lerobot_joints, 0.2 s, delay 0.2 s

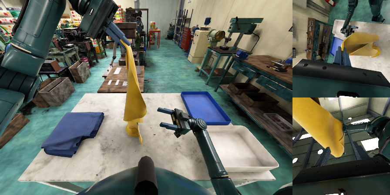R joints 6 9 -3 96 121 -84 -81, 391 -69 292, -4 92 38, -100 -4 -2, 71. L joints 91 26 -42 77 115 -102 66, 462 65 568, -14 -72 -68, -5 70 -72, 3. Torso joints 498. Base. Head 0 40. Camera 114 0 636, 77 0 -64, 0 -100 0
{"right_j1.pos": 6.2, "right_j2.pos": 9.1, "right_j3.pos": -2.8, "right_j4.pos": 96.3, "right_j5.pos": 121.3, "right_j6.pos": -84.5, "right_j7.pos": -80.5, "right_grip.pos": 65, "left_j1.pos": 91.2, "left_j2.pos": 25.7, "left_j3.pos": -42.4, "left_j4.pos": 77.2, "left_j5.pos": 115.2, "left_j6.pos": -102.2, "left_j7.pos": 65.8, "left_grip.pos": 3, "t1.pos": 498.0, "forward.pos": 0.0, "left.pos": 0.0, "turn_left.pos": 0.0, "pan.pos": -0.1, "tilt.pos": 39.9}

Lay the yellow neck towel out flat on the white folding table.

{"right_j1.pos": 13.1, "right_j2.pos": 8.8, "right_j3.pos": -6.8, "right_j4.pos": 89.6, "right_j5.pos": 123.0, "right_j6.pos": -89.9, "right_j7.pos": -78.2, "right_grip.pos": 55, "left_j1.pos": 91.2, "left_j2.pos": 25.7, "left_j3.pos": -42.3, "left_j4.pos": 77.1, "left_j5.pos": 115.2, "left_j6.pos": -102.3, "left_j7.pos": 65.7, "left_grip.pos": 0, "t1.pos": 498.0, "forward.pos": 0.0, "left.pos": 0.1, "turn_left.pos": 0.0, "pan.pos": 0.1, "tilt.pos": 39.9}
